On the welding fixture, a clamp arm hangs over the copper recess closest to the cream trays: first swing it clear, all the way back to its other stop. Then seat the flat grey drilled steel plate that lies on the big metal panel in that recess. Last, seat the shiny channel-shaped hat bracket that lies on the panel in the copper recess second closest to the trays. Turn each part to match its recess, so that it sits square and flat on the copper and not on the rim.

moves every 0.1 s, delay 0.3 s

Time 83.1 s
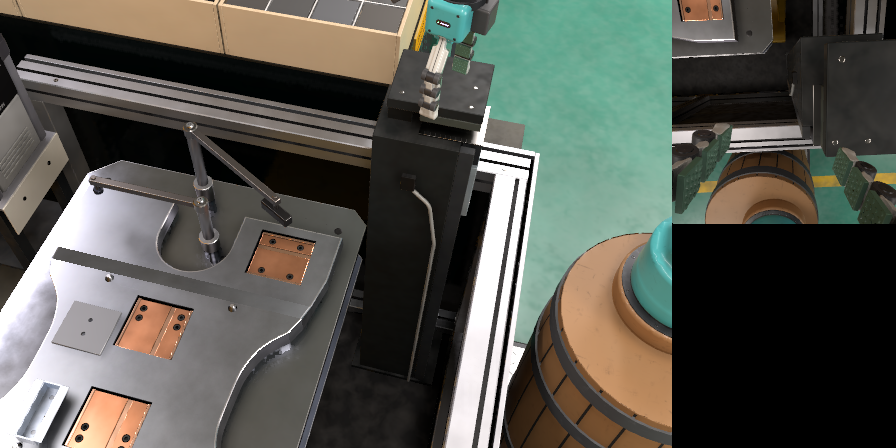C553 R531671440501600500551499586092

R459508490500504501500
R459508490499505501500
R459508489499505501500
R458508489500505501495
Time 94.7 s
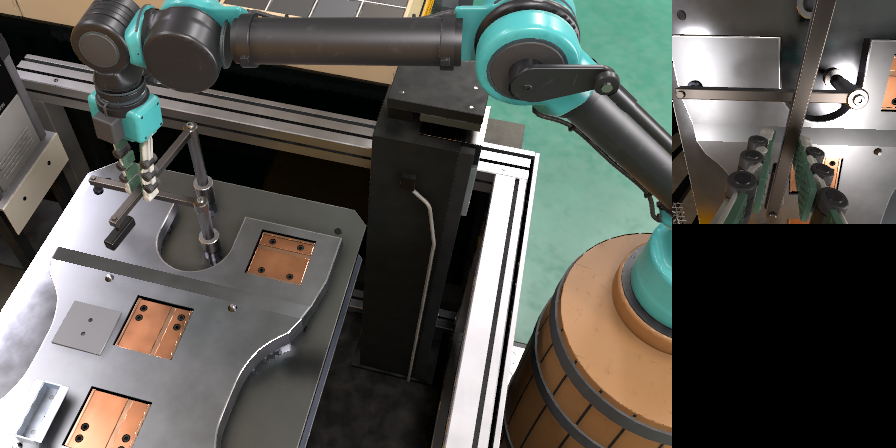C553 R423702422495599489589500455018

R496498503500505500500
R496498503500505500500
R495498503499505501500
R495498503499505501500
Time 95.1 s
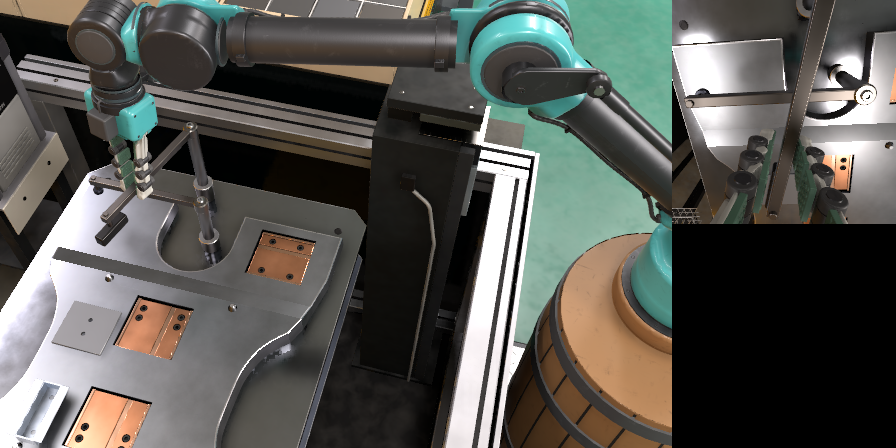C553 R421702423493599489586500448018

R496498503500505501500
R497498503500505500500
R497498503500505500500
R497498504500505501500
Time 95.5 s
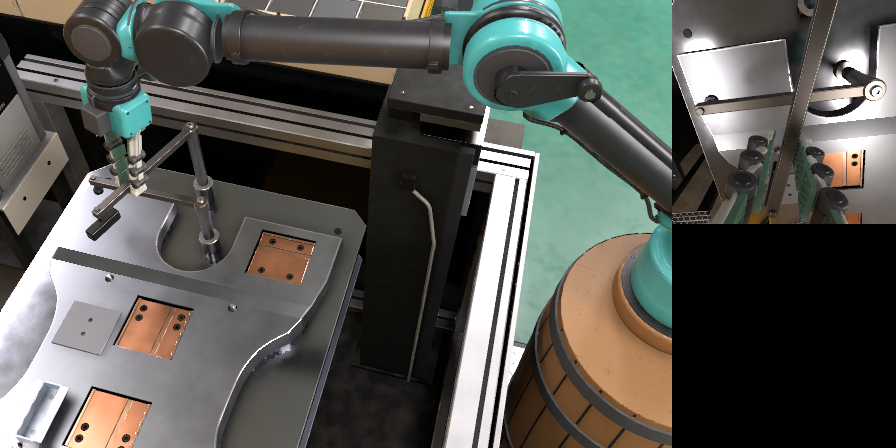C553 R418702425492599488581500442018

R496498504499505501500
R496498504499505501500
R496498504500505501500
R497498503500505501500
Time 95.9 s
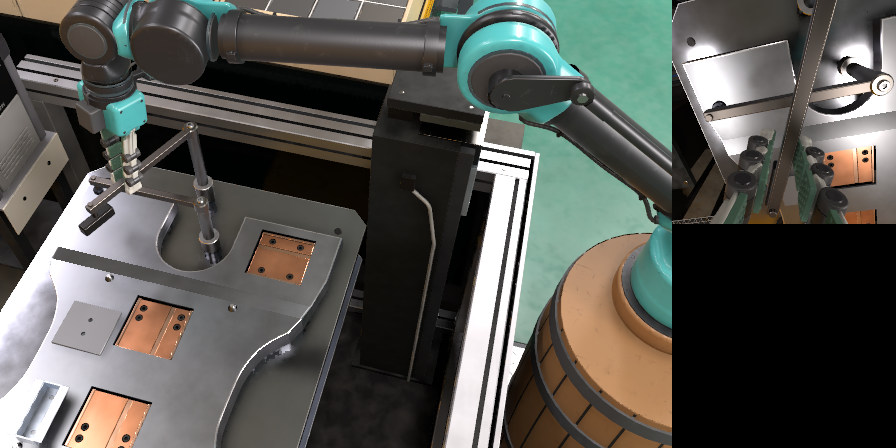C553 R416702426491599489577500436018

R497498504500505500500
R497498504500505500500
R497498504500504501500
R497498504500504501500
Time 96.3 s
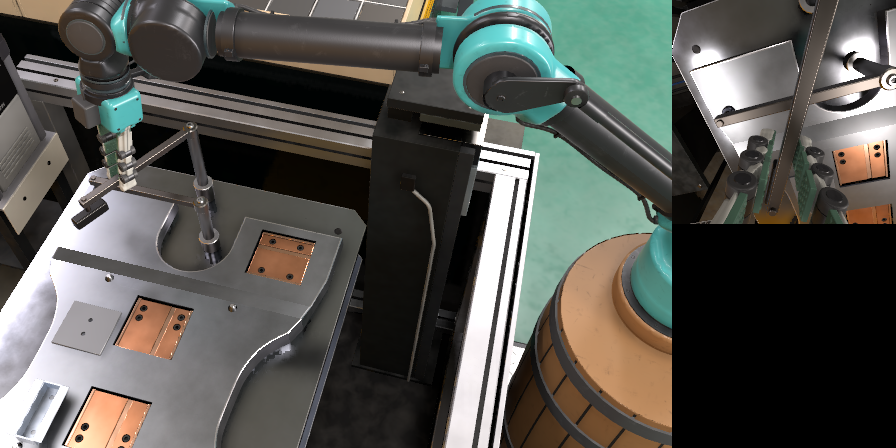C553 R414702428489599489572500430018

R497498504499504501500
R497498504499504500500
R497498504500503500500
R498499504500503501500
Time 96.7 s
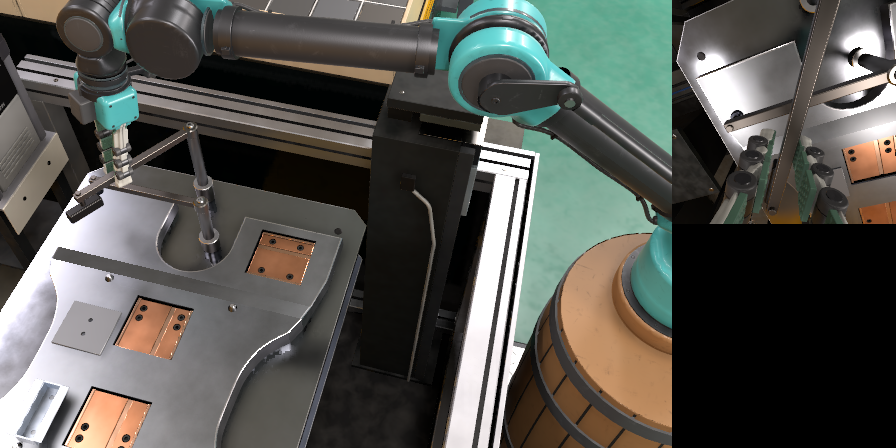C553 R413702430488599489567500426018

R498499505500504501500
R498498505500504501500
R498498505500504501500
R498498505500504501500
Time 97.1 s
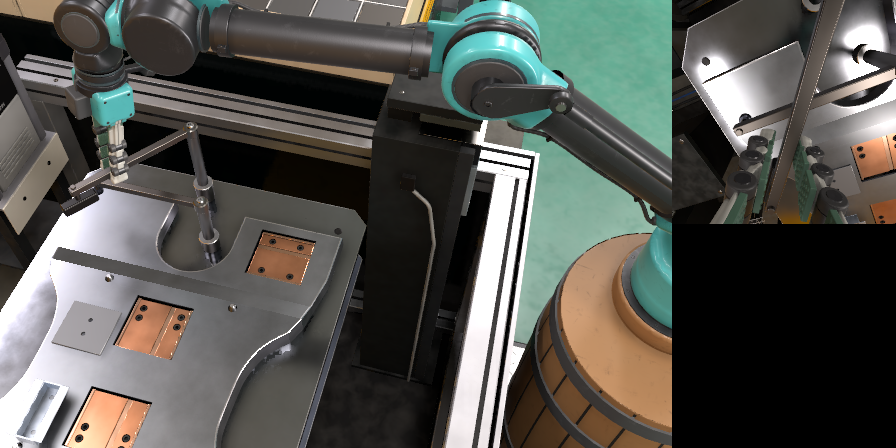C553 R411702432487599489563500423018

R498498505500504500500
R498498505500503500500
R498498505500503501500
R498498505500504501500
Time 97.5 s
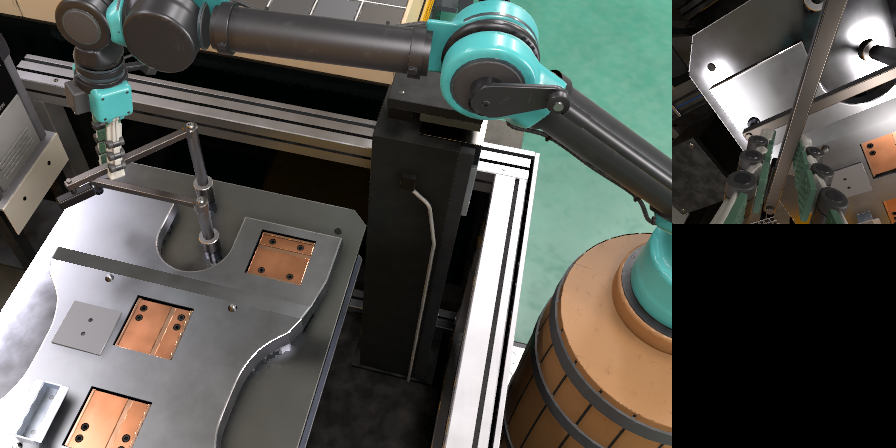C553 R410702434485598490558500419018

R499498505500504501500
R499498505500504501500
R499498505500504500500
R498498506500504500500
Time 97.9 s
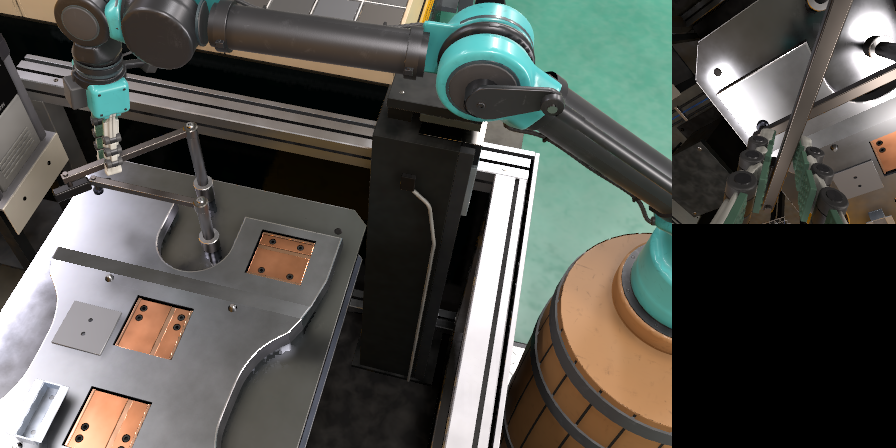C553 R408702436484598490554500416018

R498498506500503501500
R499498505500503501500
R499498505500504501500
R499498505500504501500
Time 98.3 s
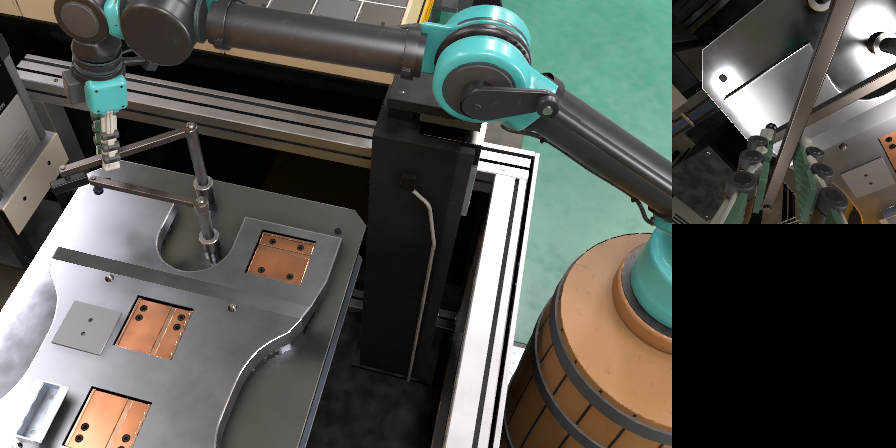C553 R407702438484598491549500413018

R499498506500503501500
R499498506500504500500
R499498505500504500500
R499498505500504501500
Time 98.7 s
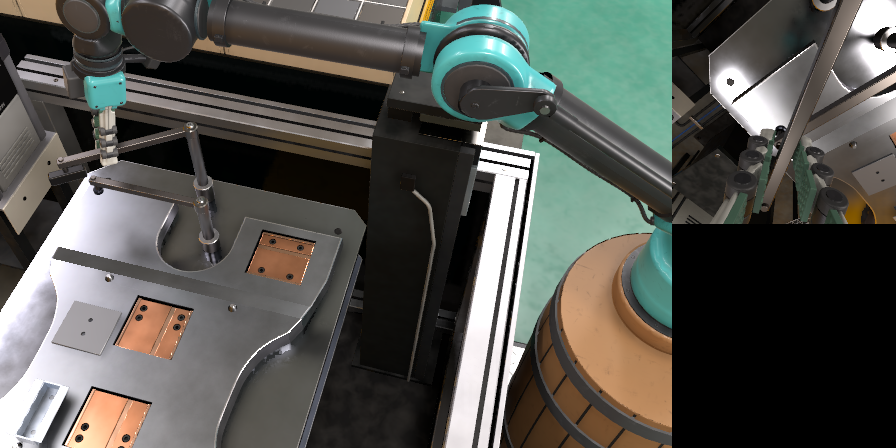C553 R406702441482598491544500410018

R499497505500504501500
R499497506500503501500
R499498505500503501500
R500498506500504501500
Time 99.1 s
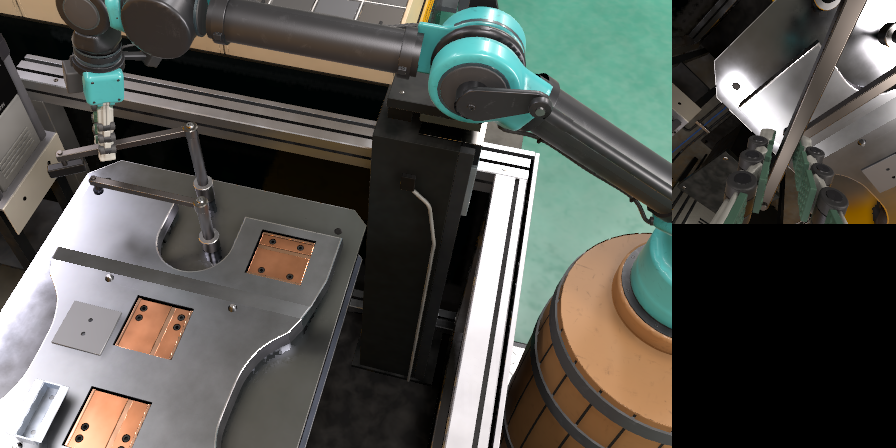C553 R406702443481598492539500408018

R500498505500504500500
R500498506500504500500
R500499506500504501500
R501499506500503501500
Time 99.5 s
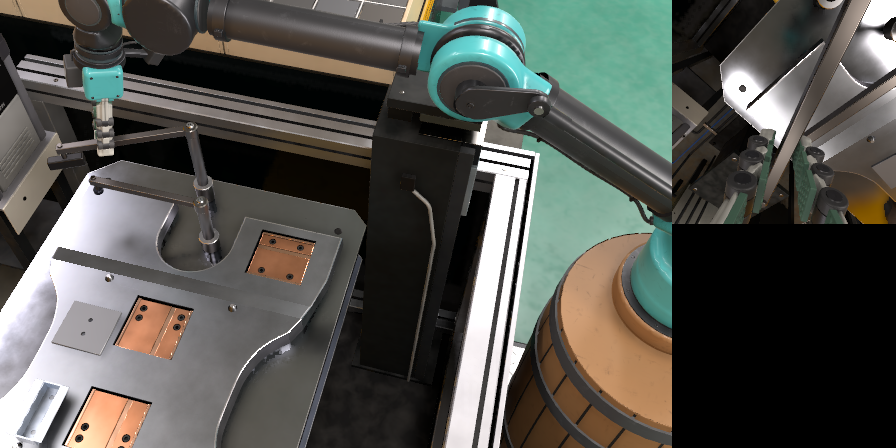C553 R405702445479598493534500406018

R501499506500503500500
R500498506500504500500
R500498505500504501500
R500497505500504501500
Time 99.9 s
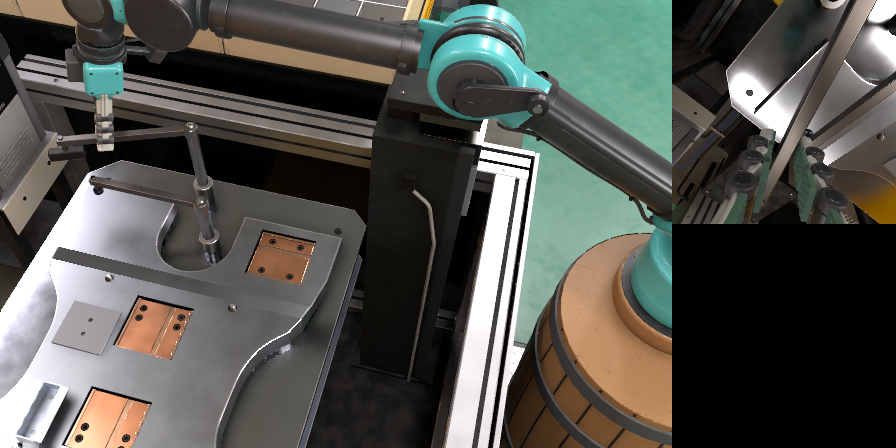C553 R405702448478597494529500404018

R501497506500503501500
R501498506500503501500
R502498505500504501500
R502498505500504500500
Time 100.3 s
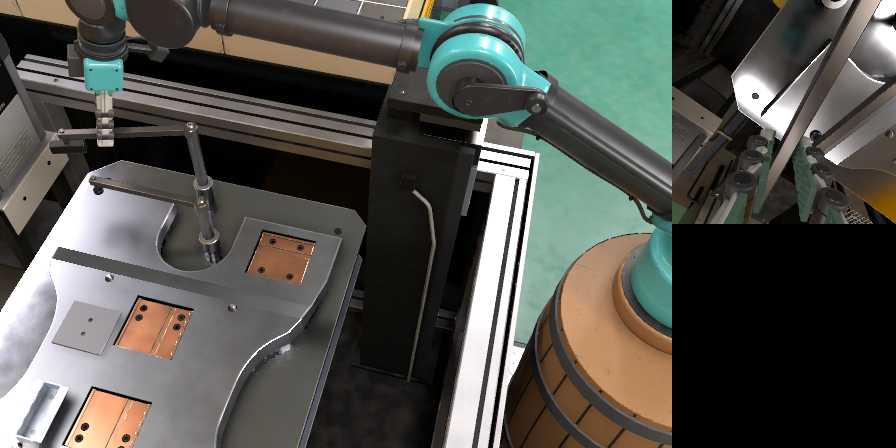C553 R404702450478597495523500403018

R502498506500504500500
R501498506500504501500
R501498506500504501500
R502499506500503500500
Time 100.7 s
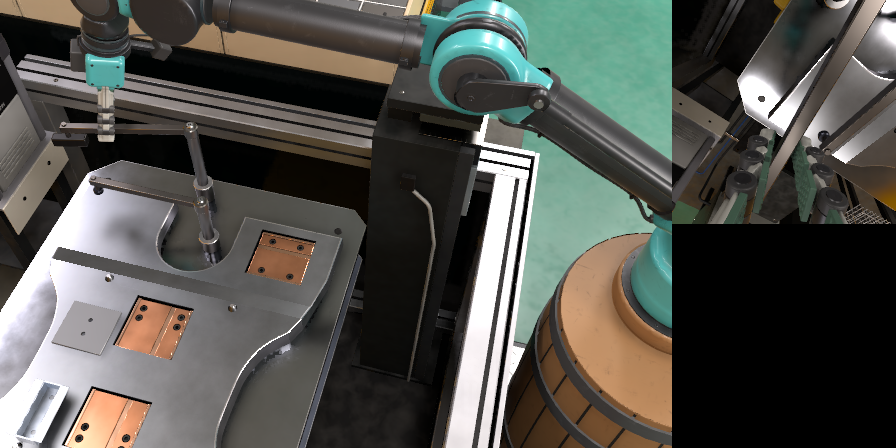C553 R404702453477597496518500402018

R502498506500503500500
R502498505500504501500
R502498505500504501500
R502498505500504501500
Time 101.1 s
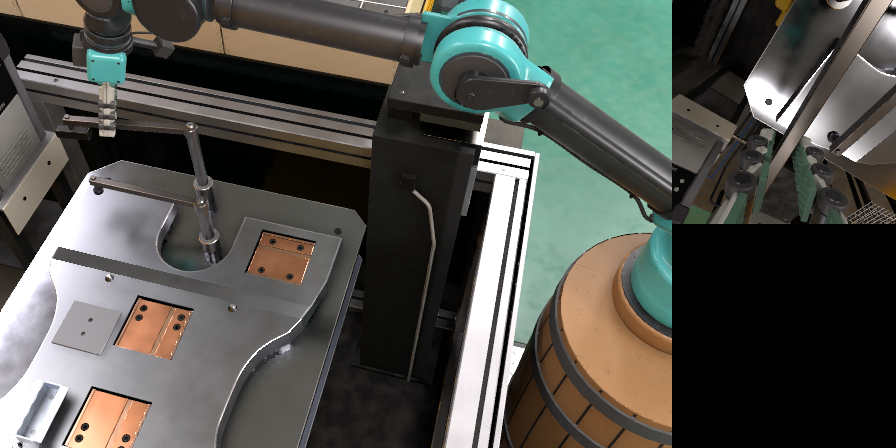C553 R405702455476597497512500401018

R502498506500504501500
R502498505500503500500
R502498506500503500500
R502498506500504501500
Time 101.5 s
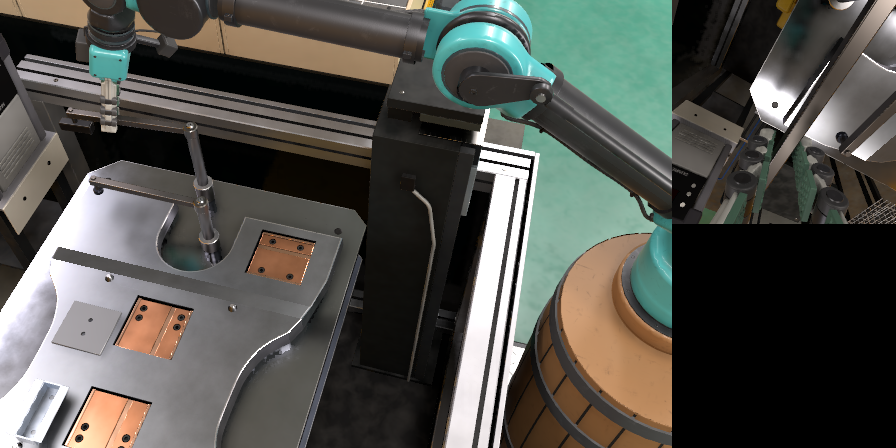C553 R405702458475597498506500400019

R503499506501504501500
R503499505501503500500
hold
R501498500500500500500
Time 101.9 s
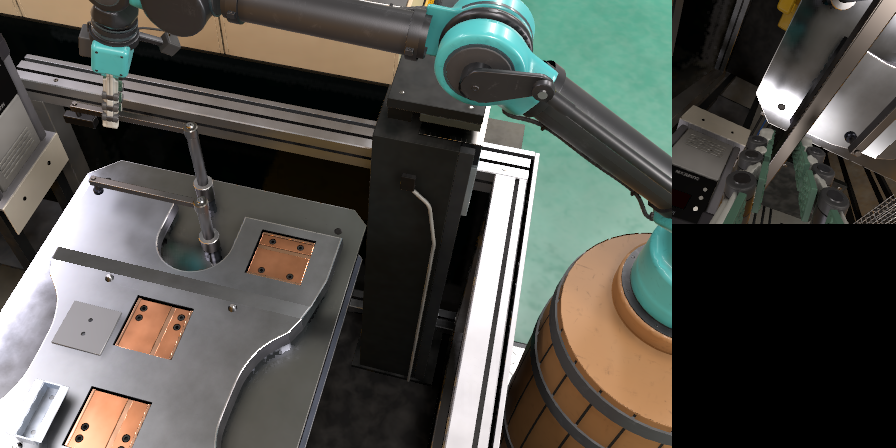C553 R406702460474597499501499400019

R501498500500498500500
hold
hold
hold
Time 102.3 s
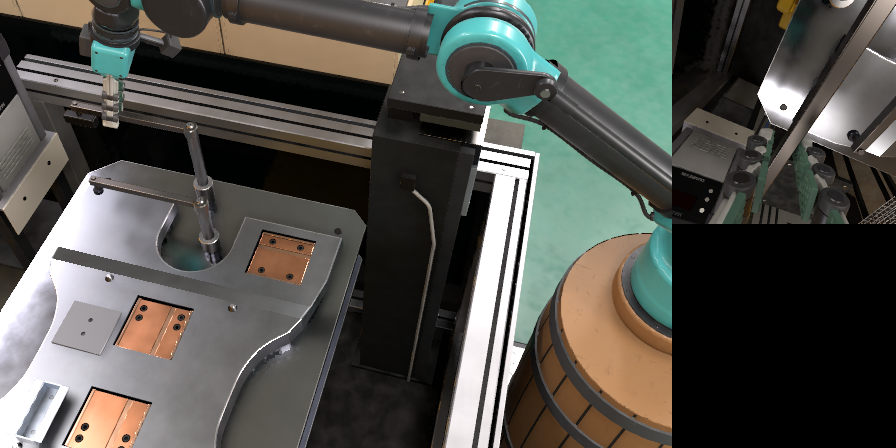C553 R406702460474596500498500400019

R502498501
R501498500500500500500
hold
hold
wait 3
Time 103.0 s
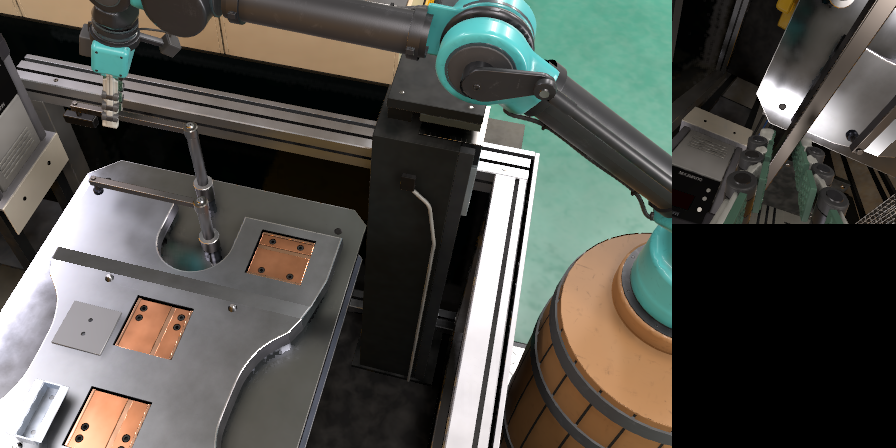C553 R406702460474597500499499400019

hold
hold
hold
R501498500500500500521
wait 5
R501497499
R504493499500499500500
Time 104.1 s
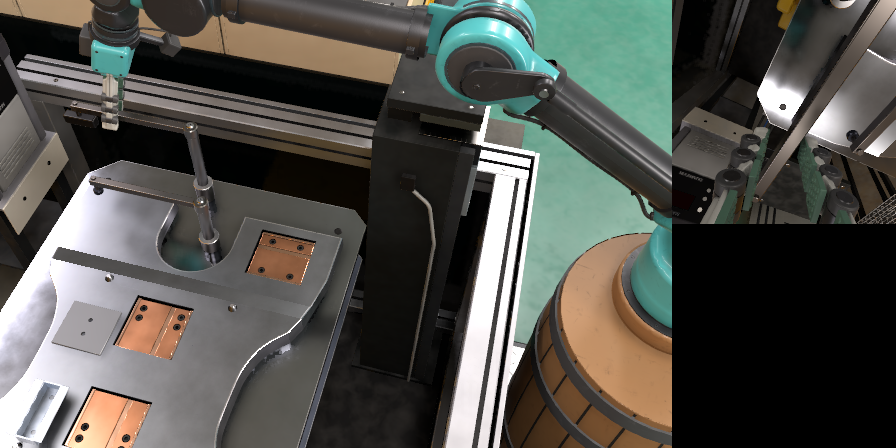C553 R406702460474597500499499400036

R507487499501499500500
R508480498
R509475496
R510474496
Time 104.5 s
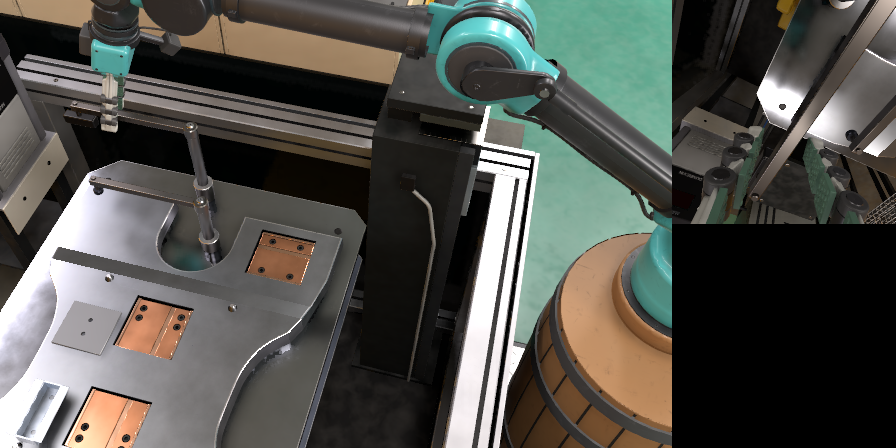C553 R406701460474597499500499400040

R510477497
R506487498
hold
R501498499
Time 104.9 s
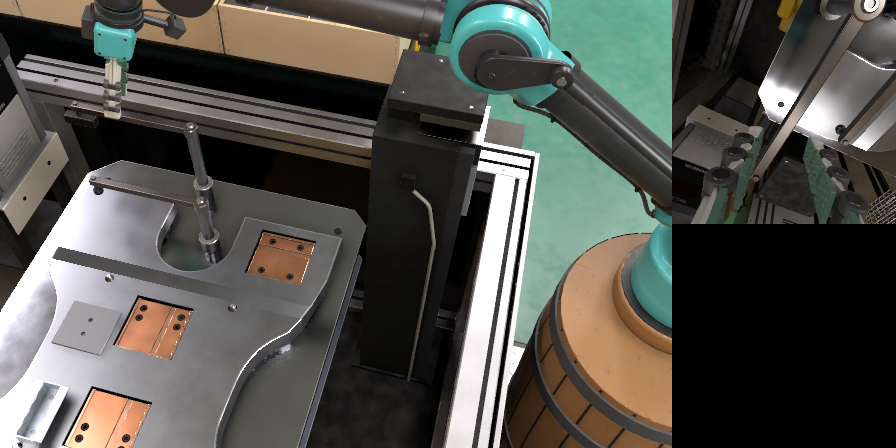C553 R410692459474597500500500400040

hold
hold
R501498497500497500500
R502498493500494499503
R502498489501492499500
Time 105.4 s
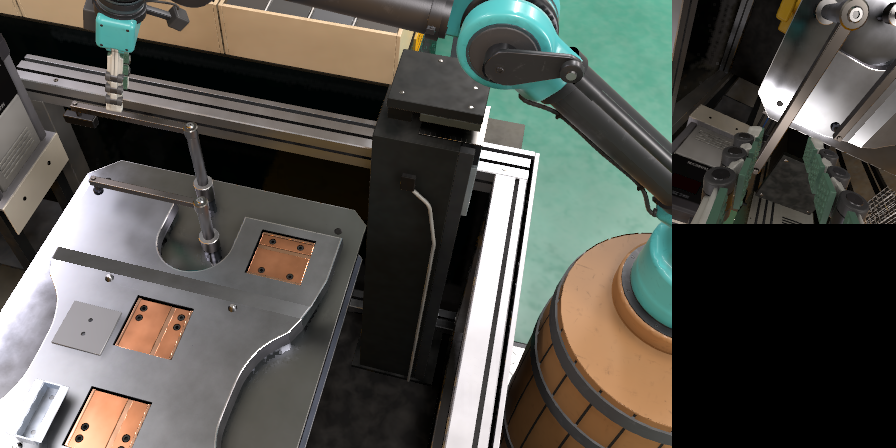C553 R411689459474597500500500400040

R503498486502489498505
R504498483502486498500
R504498481502485497503
R504498480502484497500
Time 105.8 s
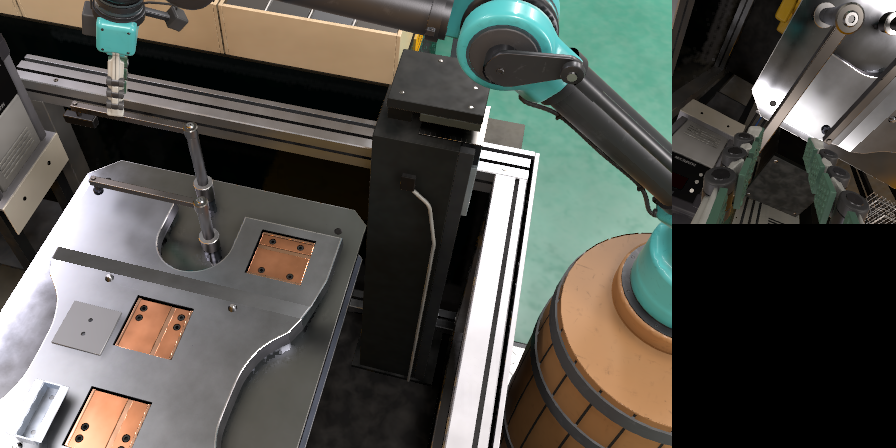C553 R411689456475597499510501400041

R503498480501484497503
R504497480501484497500
R504497481502483498500
R504498481502483498500
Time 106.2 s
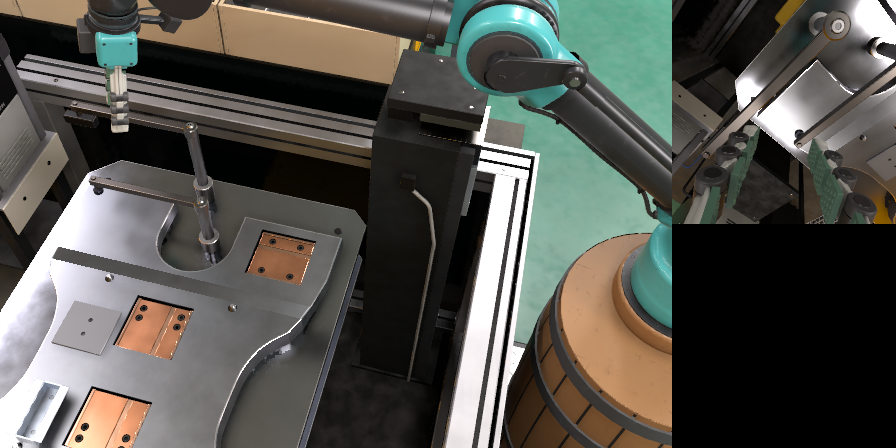C553 R413689448480598496532503405049

R504498480502484497505
R503498479502484497500
R504498480501484497500
R504498481501484497500
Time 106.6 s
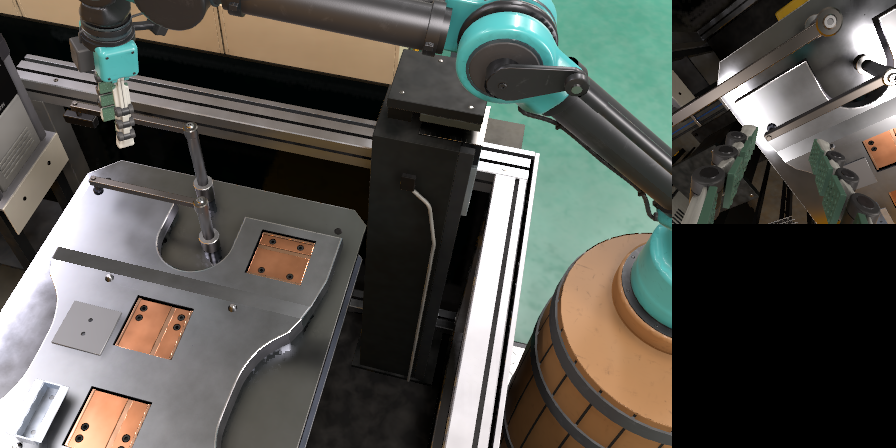C553 R414689440485599495555504416052

R503498480502484497505
R503499481502484497500
R502500482502484497503
R502500482501484497500
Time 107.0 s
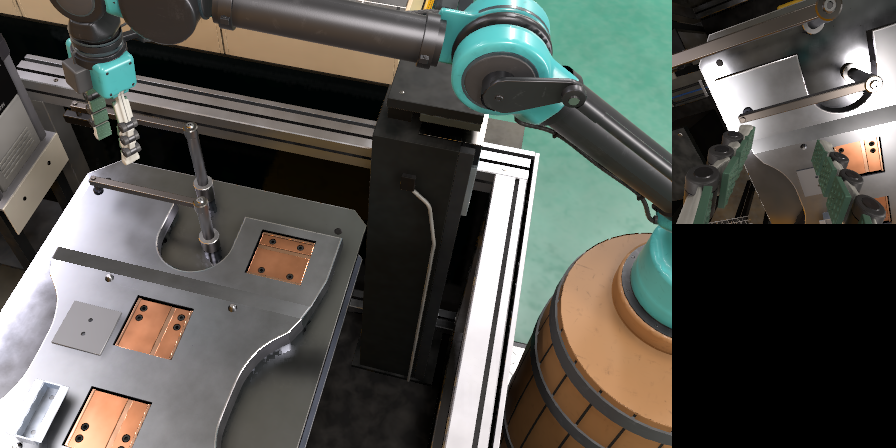C553 R415689431490599494573503432057

R502500482501484498500
R502501483502484498500
R501501482502483498504
R500501482502483499500
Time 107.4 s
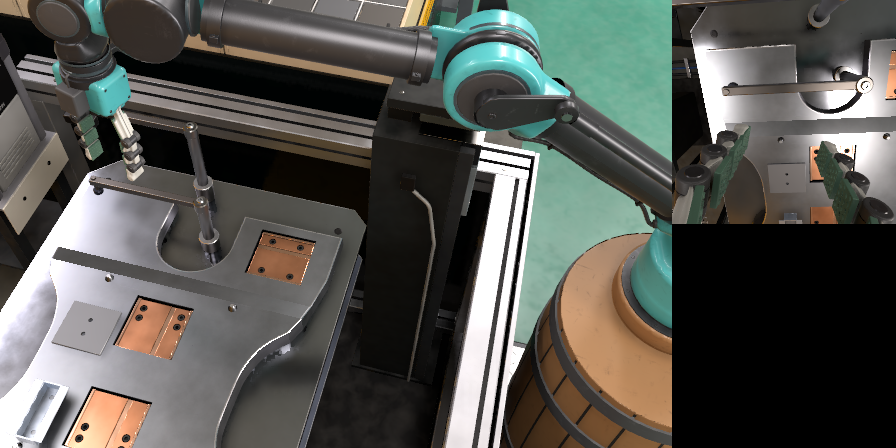C553 R416689423496600495588501452063

R500502483501484500500
R500503483501484500500
R500503484501484500504
R500503484501484501500
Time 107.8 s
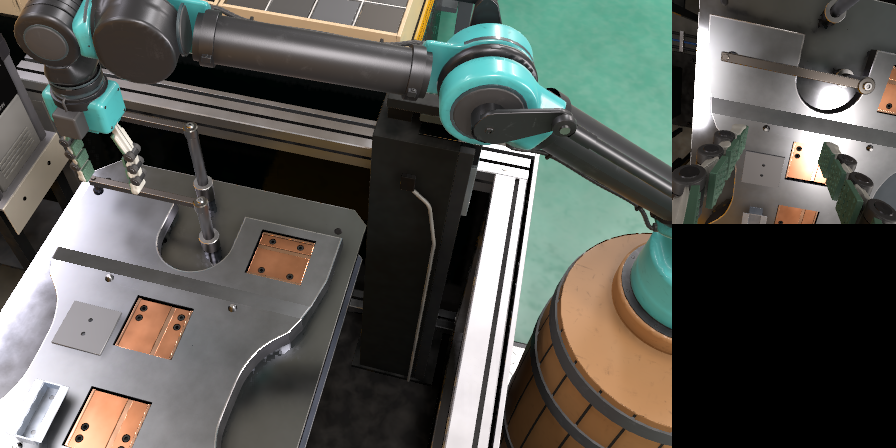C553 R416691416499600498597501475067

R500503484502483501500
R499504484502483500500
R498504485501484500503
R498505485501484501500
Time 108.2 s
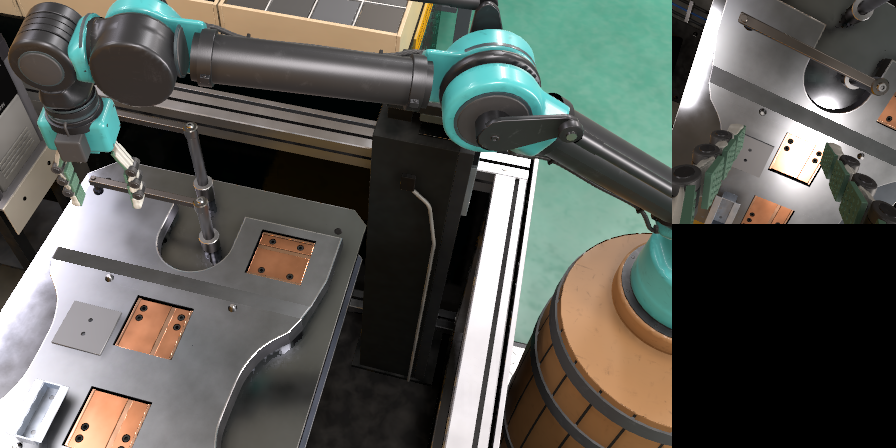C553 R415693409498600499600502499071

R498505484501483501500
R498505485501483500500
R498506486501484500504
R498507486501484501500
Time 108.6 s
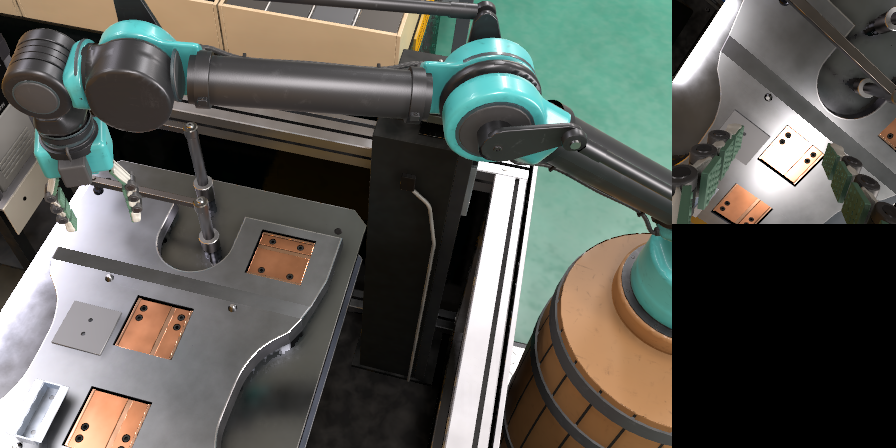C553 R414696402498600501597502524074

R497507485502484501500
R497508487502484501500
R496509488501484500504
R496510488501483500500
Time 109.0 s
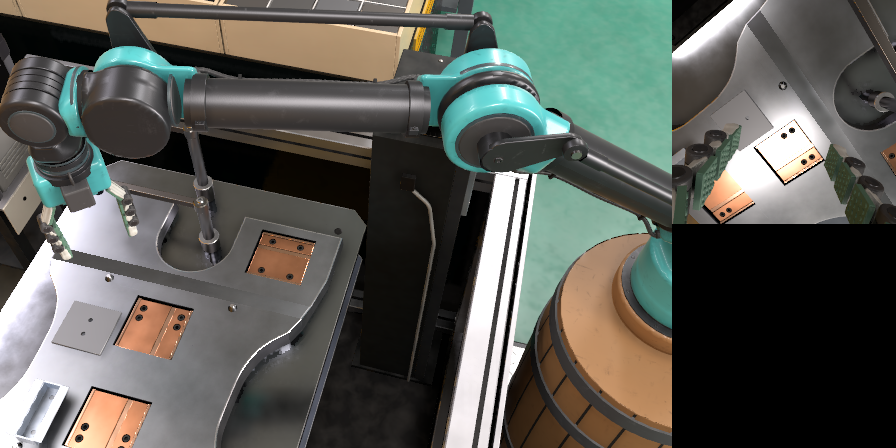C553 R413699395497600502588502548078

R495511488501483501500
R496511488501484501500
R496510488501484500500
R495510487501484500500
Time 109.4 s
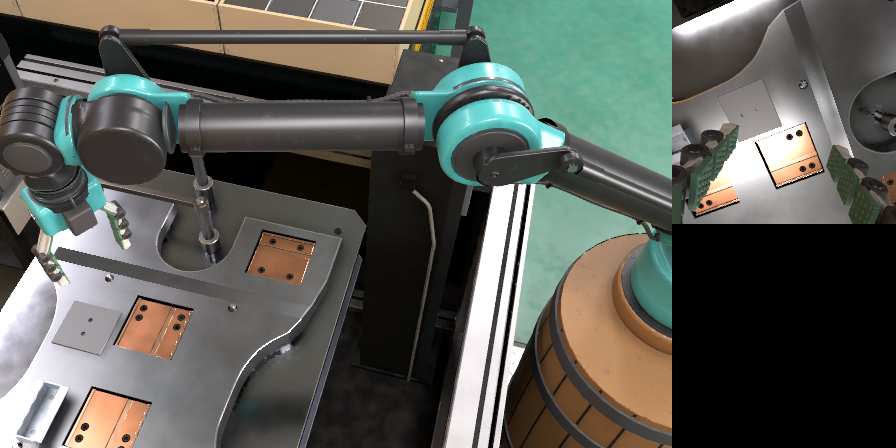C553 R411704390496600504573501568082

R495511488500484500500
R494515491500483500500
R493520494500484500500
R492521495499485499500
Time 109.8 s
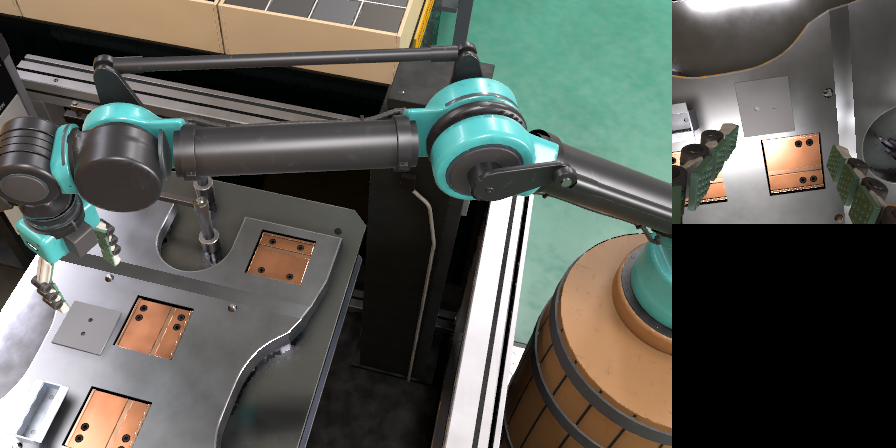C553 R408710384495600504555500584082

R492518496499487499500
R494514498500491500500
R497510498500494500500
R499504499
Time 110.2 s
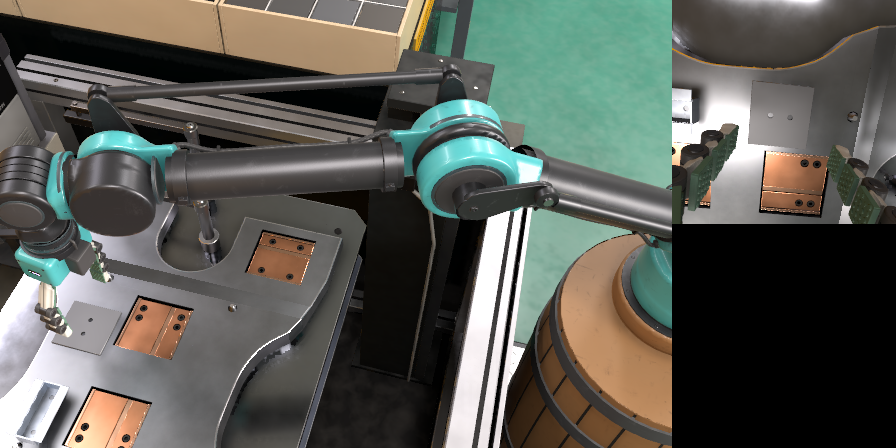C553 R405719381495600502534500594082

R500500500500499500500
hold
hold
hold
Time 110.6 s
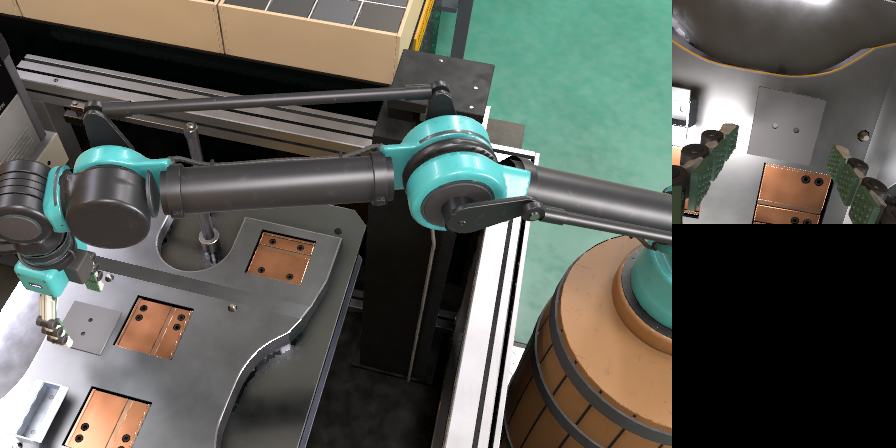C553 R403723381495600502526500596082

hold
R501497501
R501497501
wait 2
R501500500
R501502500
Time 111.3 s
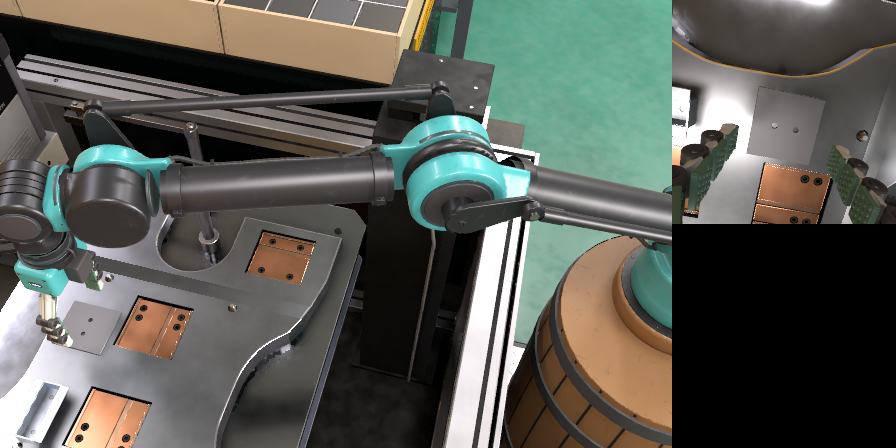C553 R403723381495600502526500597082

R501504500
R501506501
R501508501
R501510501
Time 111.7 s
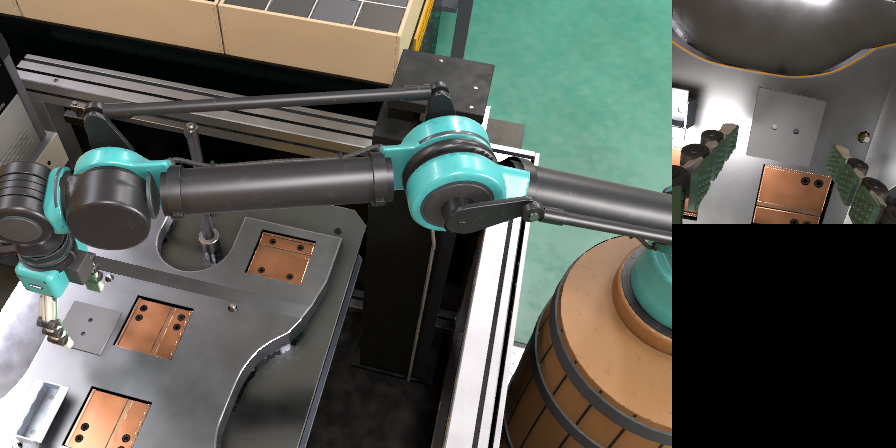C553 R403724381495600502526500597082

R500510500
R500510501
R500509501
R500507501
